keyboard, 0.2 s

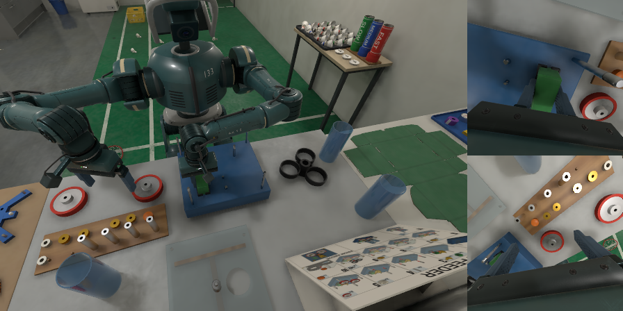R -326 481 311, 0 100 0, -99 0 14, 110. L -103 601 398, 0 100 0, -97 0 -26, 36. Base. Camera 693, 1 76 65, 100 -1 0

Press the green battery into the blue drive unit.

L> d1 r6 x35
